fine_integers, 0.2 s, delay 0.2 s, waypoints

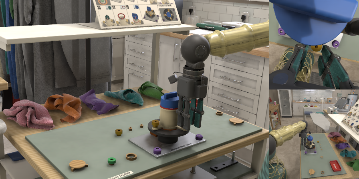R 536 -236 107, 0 0 -100, -23 -97 0, 32. Camera -42 660 533, 64 -71 -30, -73 -68 3
53590,-23606,10713,31175,-3680,-26,3195

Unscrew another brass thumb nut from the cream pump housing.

53891,-22988,10783,30019,-9220,-24,3197
